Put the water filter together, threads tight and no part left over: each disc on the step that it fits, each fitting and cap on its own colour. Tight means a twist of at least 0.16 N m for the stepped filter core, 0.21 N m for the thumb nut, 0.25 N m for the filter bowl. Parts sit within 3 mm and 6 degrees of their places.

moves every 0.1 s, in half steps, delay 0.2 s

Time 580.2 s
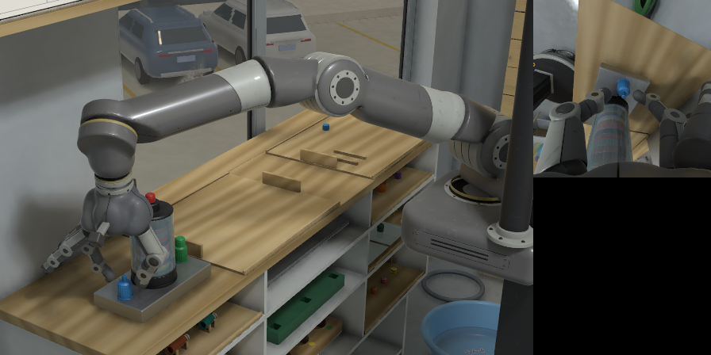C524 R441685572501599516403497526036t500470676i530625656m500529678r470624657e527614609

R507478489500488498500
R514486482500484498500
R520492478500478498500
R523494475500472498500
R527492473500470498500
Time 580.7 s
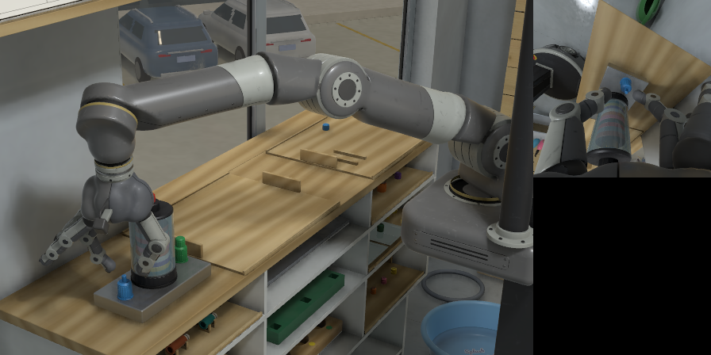C524 R443678568501599515401499516036t500470676i530625656m500529678r470624657e528614607

R528492477500470498500
R530494483498468498500
R537496492498466498500
R542496501500466500500
R547496505500464500500
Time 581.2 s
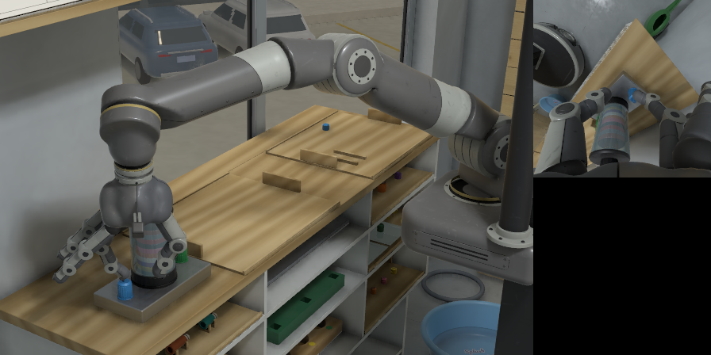C524 R452677562498599514402500482036t500470676i530625656m500529678r470624657e535601609

R549498505500464500500
R549498507500464500500
R547496511500466500500
R548496519500466498500
R552498532500464498500
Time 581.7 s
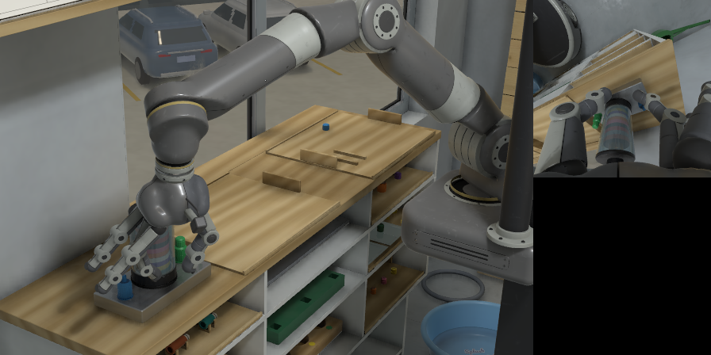C524 R464677563493599513412500452036t500470676i530625656m500529678r470624657e543588615

R557500558500466500500
R561500578500468500500
R562500586500470498500
R558498590500474498500
R553496593500476498500
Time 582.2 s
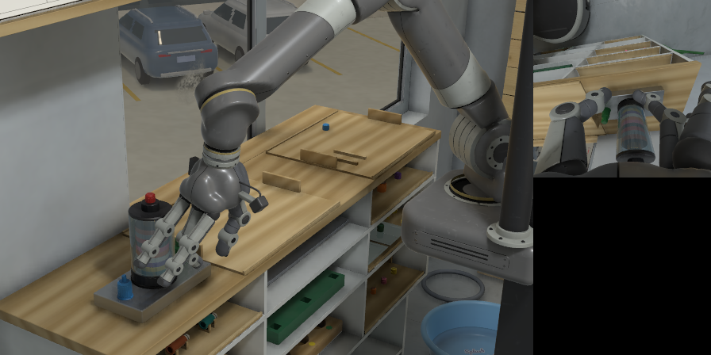C524 R479677578489599510433499426036t500470676i530625656m500529678r470624657e556573629

R547496595500480498500
R541500596502486498500
R537504598502490498500
R535502597
R533498597
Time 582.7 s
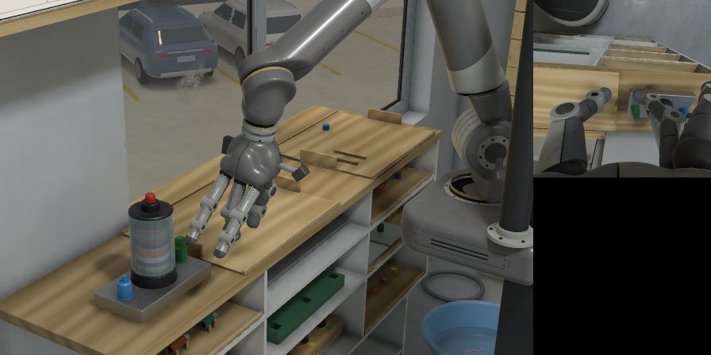C524 R492677604487599507449500414036t500470676i530625656m500529678r470624657e575562642

R527498598500504498500
R523500600500506498500
R524500604502506498500
R525498602502506500500
R527498602502506500500
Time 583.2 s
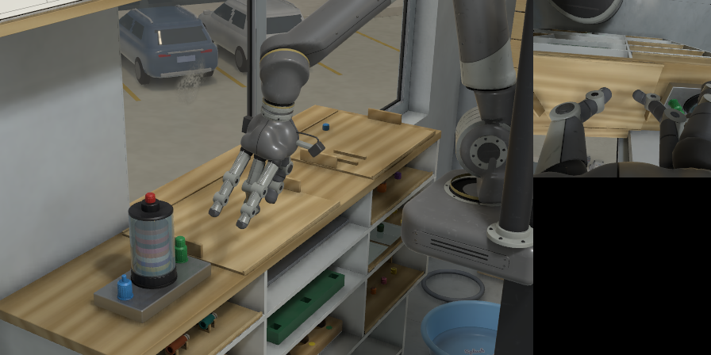C524 R500677632488599507448499415036t500470676i530625656m500529678r470624657e590558646

R528500604502506500500
R524500604502506500500
R521498600502506498500
R523500600502506498500
R525502602500506500500
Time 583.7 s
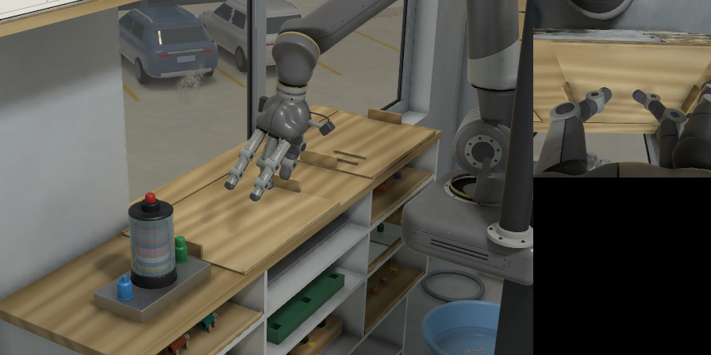C524 R507676661488599508444500417036t500470676i530625656m500529678r470624657e599557647

R528502604500506500500
R526500604502506500500
R525500600502506500500
R527502596502506500500
R529504597502506500500
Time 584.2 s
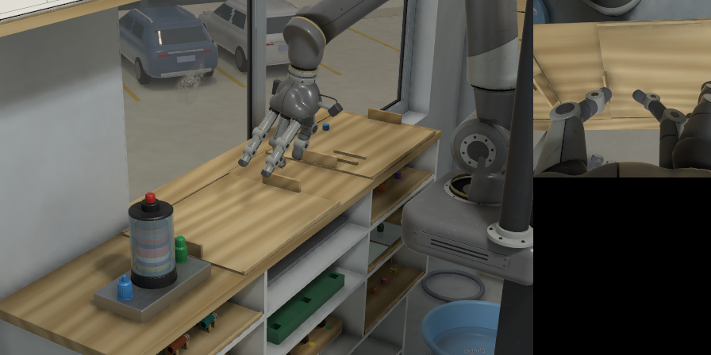C524 R514677692489599508439499421036t500470676i530625656m500529678r470624657e598557651

R529506601502506500500
R526506604502506500500
R524506604502506500500
R522506604502508500500
R522506606502508500500
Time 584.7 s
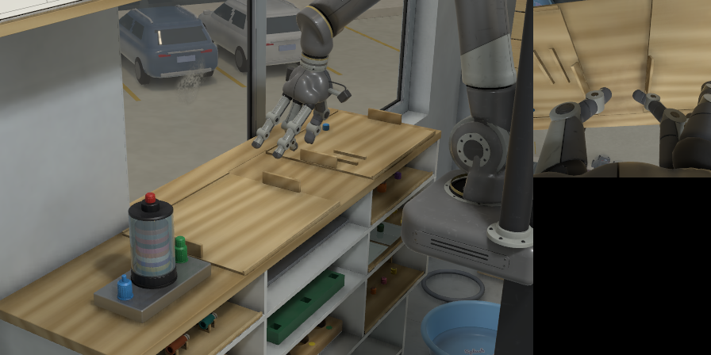C524 R521678718489599509435500424036t500470676i530625656m500529678r470624657e593558658

R522506606502506500500
R526506606502508500500
R527506602502508500500
R529506599500508502500
R529508599500508502500
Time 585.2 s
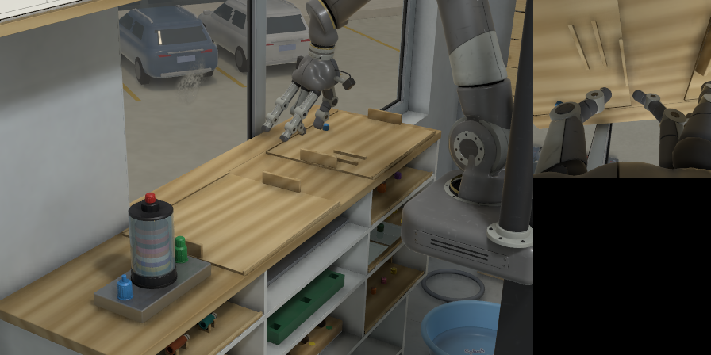C524 R527680748490599510430500429036t500470676i530625656m500529678r470624657e585562671

R529508599502506500500
R525508598502506500500
R523508598502508500500
R525506596502508500500
R526506586502506502500
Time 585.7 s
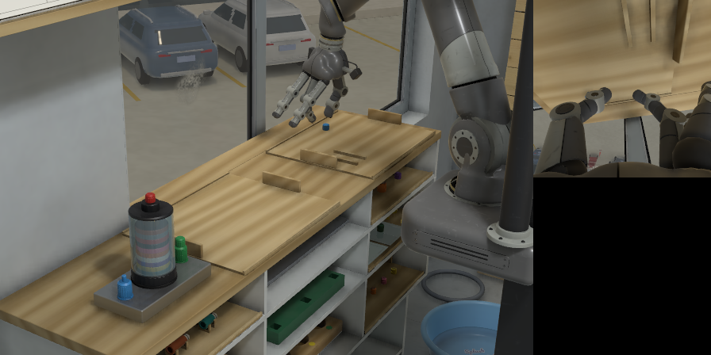C524 R534682776491599510425500433036t500470676i530625656m500529678r470624657e580570688

R522514568502504502500
R518522552502504500500
R510526535
R505524524
R502520514
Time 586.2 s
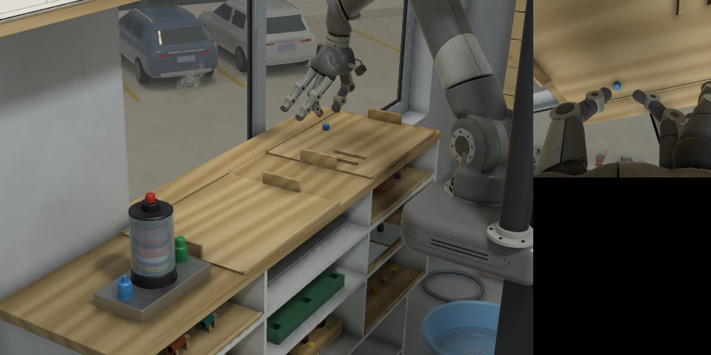C524 R540686796492599510422500437036t500470676i530625656m500529678r470624657e578580703

R501516512
R501510508
R501504506
hold
hold
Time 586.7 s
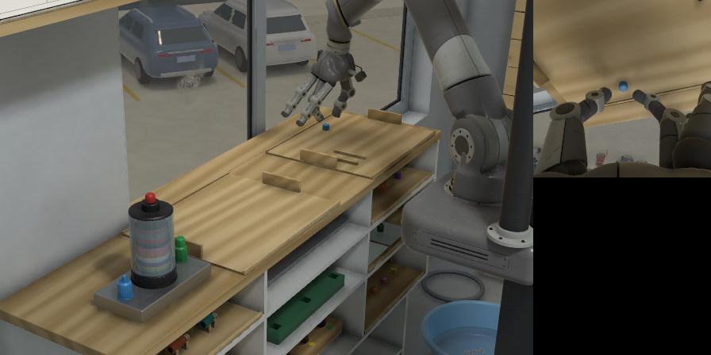C524 R540691799491599511422500437036t500470676i530625656m500529678r470624657e577583707

hold
R500500500t500504500m500496500
R498502500t500503499i500499501m500496499r500499500
R496506500t500507498i500494505m500489497r500496504
R494508499t500502500i500499501m500497500r500501499
R496508498t500506499i500496503m500492498r500497502
R498510500t500499501i500503498m500502502r500502498
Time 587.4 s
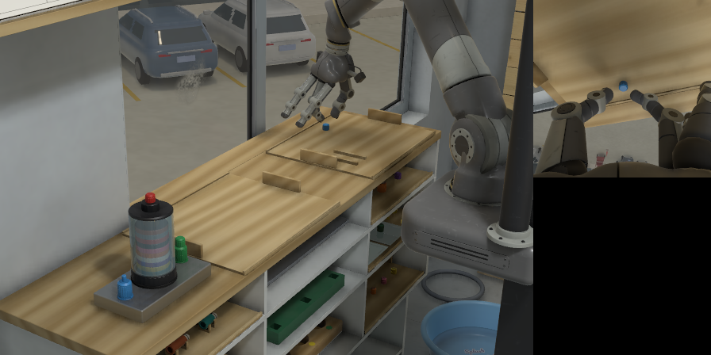C524 R540691800491599511422500437025t500474675i530622659m500522676r470622659e577584707

R498512500m500503501
R498510500
R500508498
R500508498
R500508500
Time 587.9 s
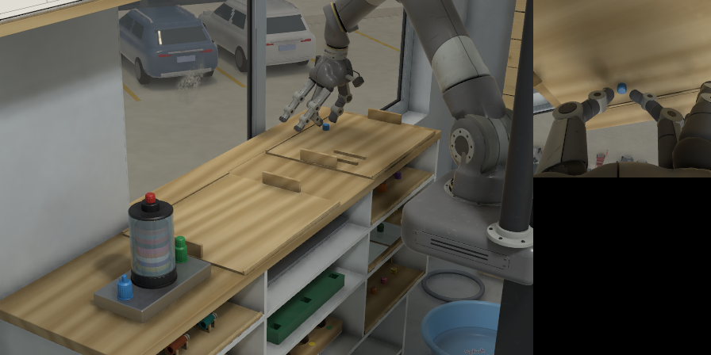C524 R539694800491599511422500437026t500474676i530625657m500524678r470624657e576585708

R500506500
R500506500
R498504500
R498504500
hold
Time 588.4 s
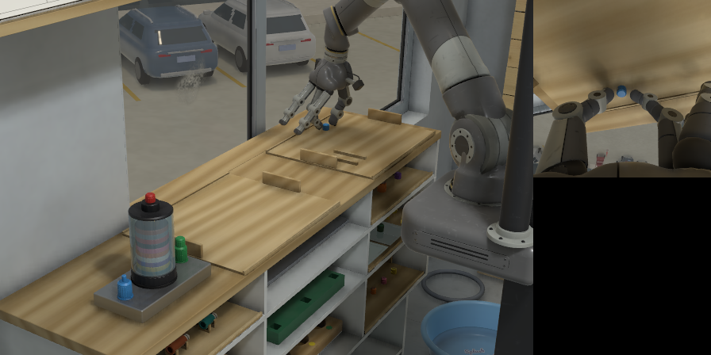C524 R539696799491599511422500437027t500474676i530625657m500524678r470624657e576586709

R500502500
R502502500
hold
hold
hold
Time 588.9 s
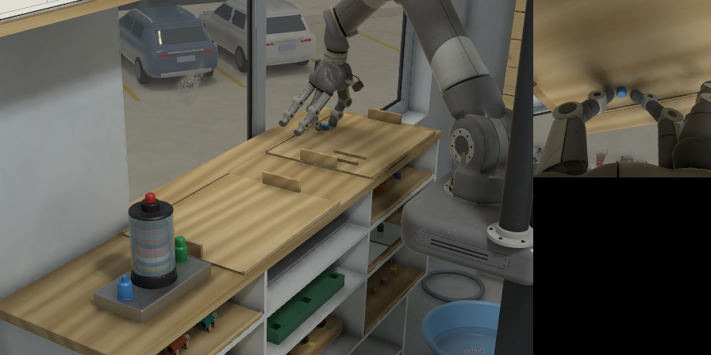C524 R539697799491599511422500437027t500474676i530625657m500524678r470624657e576586709

hold
R500500498
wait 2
Rt500501500
R502500500t500505500m500496500
hold
Rm500496500
Rt500505500m500496500
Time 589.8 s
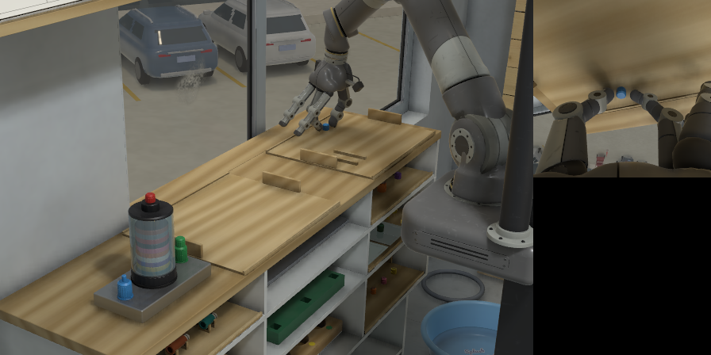C524 R539697799491599511422500437025t500475676i530625657m500524678r470624657e576586709

Rm500496500
Rt500504500m500496500
Rt500501500m500499500
Rt500503499i500498502m500494498r500498502
Rt500506498i500494505m500490496r500493506
Rt500507497i500492506m500488495
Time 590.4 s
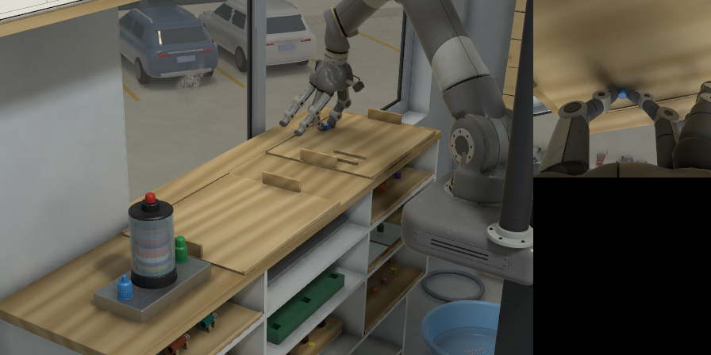C524 R539697799491599511422500437015t500480676i530625657m500519678r470624657e576586709

Rt500508497i500492506m500488496r500492506
Ri500492506m500489496r500492506
Ri500492505r500492506
Ri500492505r500492505
Ri500492505r500492505
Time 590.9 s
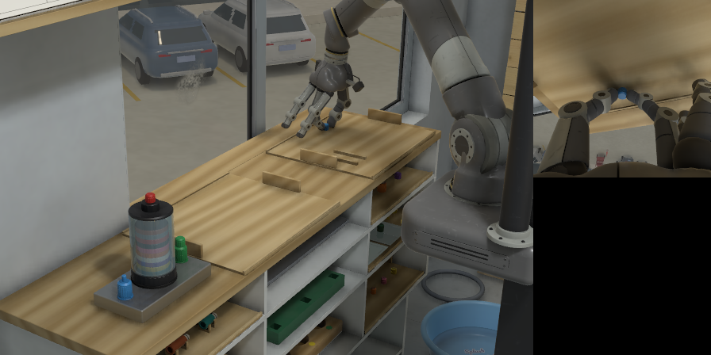C524 R539697799491599511422500437012t500481676i530615664m500517677r470615665e576586709

Ri500492505r500492505
Ri500492505r500492505
Ri500492504r500492504
Ri500493504
R500494500
